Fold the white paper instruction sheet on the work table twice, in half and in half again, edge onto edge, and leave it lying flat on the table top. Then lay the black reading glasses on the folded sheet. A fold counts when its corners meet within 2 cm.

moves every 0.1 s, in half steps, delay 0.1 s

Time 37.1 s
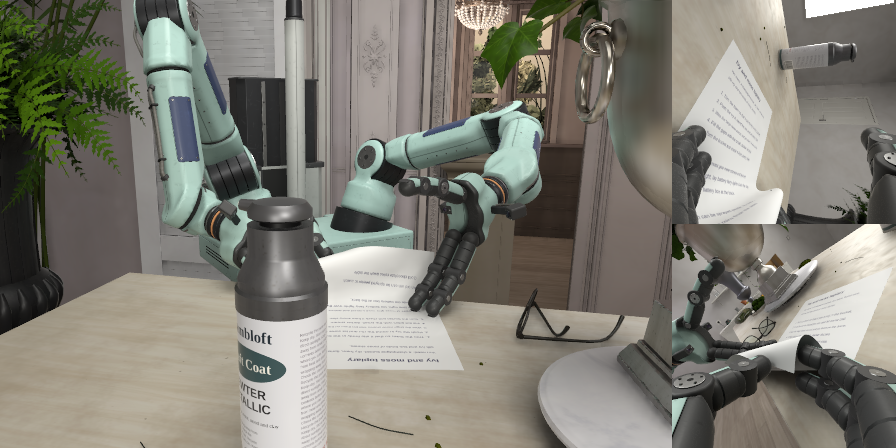C512 R491559448579521443447571453017t500481674i515519677m485520677e424461516 L529548432433527431481404481152t500592676i515409678m485409678e602511563

R473500467488518500500t500495502i500503501m500503501 L473508492500492502500m500494497
R474500470488518500500 L473508492500492502500
R481502479492514501500t500482506i500513504 L479508493500494502500
Rt500494502i500505502
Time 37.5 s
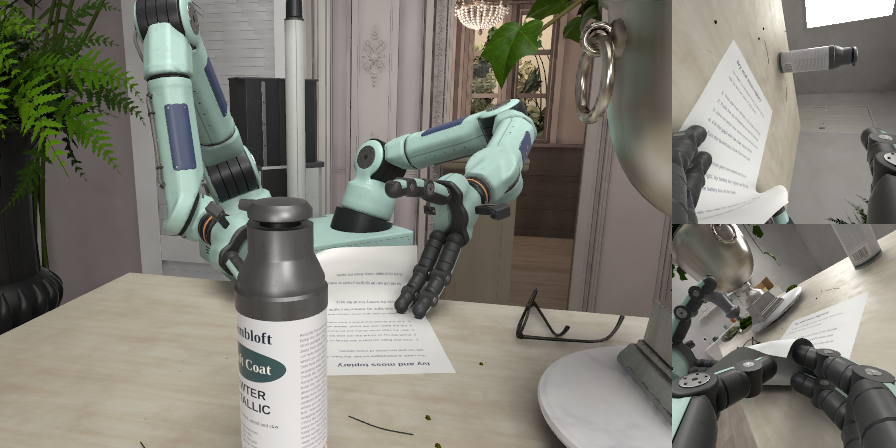C512 R485559442572516432442567454022t500477676i515521677m485521677e425463513 L524548430437527427482404480152t500592676i515409678m485410678e600510561

hold
Rt500501500
L500500500500500500500m500493497
Li500495499
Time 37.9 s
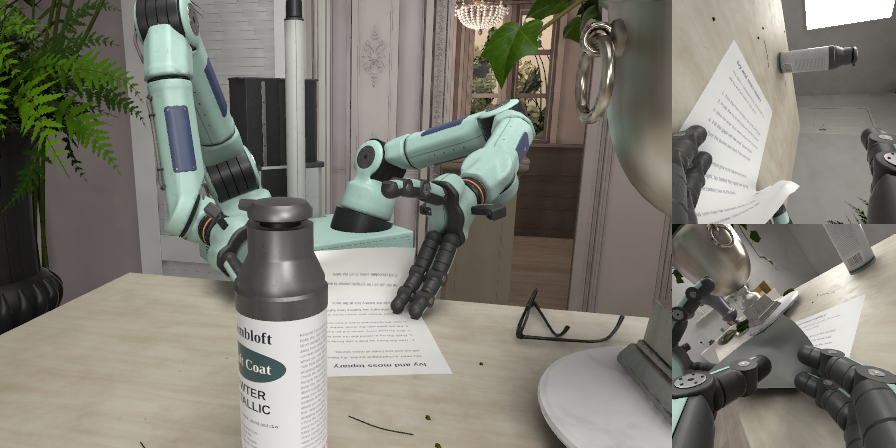C512 R485559442571516432441567455024t500476677i515523679m485522678e425463513 L524547430437527427482404480152t500592676i515408677m485409677e600510561

hold
Li500497499
Lm500495498
Li500498498
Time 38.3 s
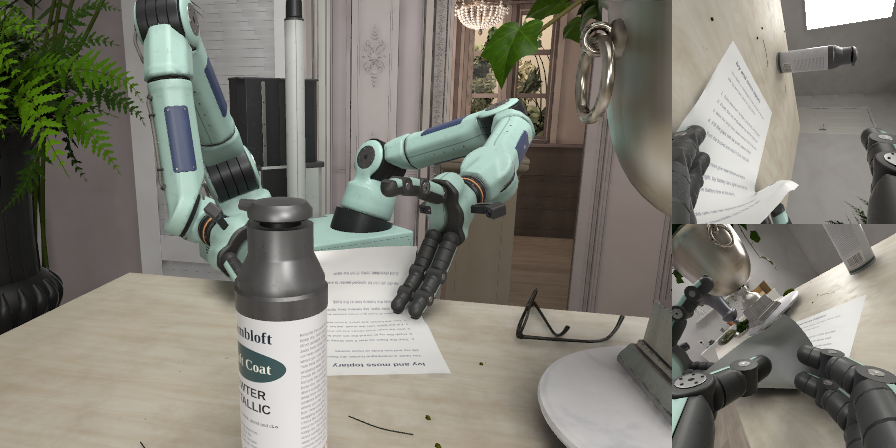C512 R485559442571516432441567455024t500476676i515523679m485522678e425463513 L524547430437527427482404480152t500592676i515408678m485408677e600510561

Li500498499m500496499
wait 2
Li500499499m500496498
Rt500498500i500502499m500502500 L500504498
R500494500502500500500 L499506492i500499500m500496498
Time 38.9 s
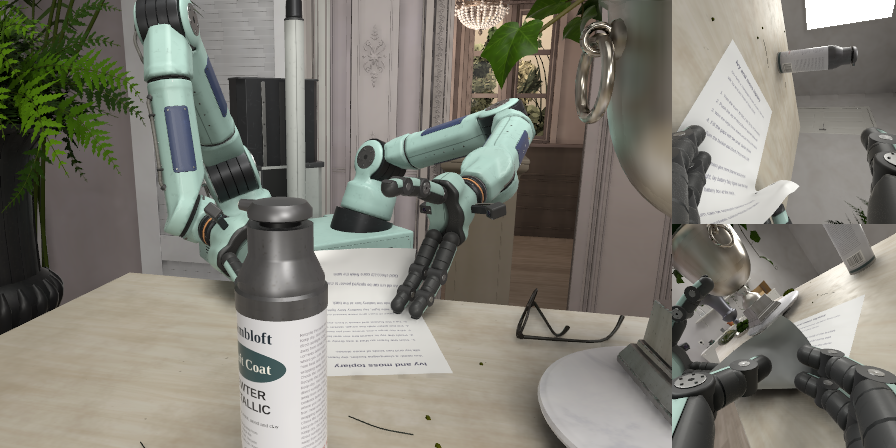C512 R486559442571516432441567455025t500476676i515523678m485523678e425463513 L524547430437527427482404480152t500592676i515409677m485409678e600510561

R500490498i500502500m500502500 L498506488500498500500
R500488500504500501500t500497500i500503500m500503500 L497506483500496500500i500499500
R500490500 L495506481
R502490500504502503500t500495500i500505500m500505500 L493504479498496500500
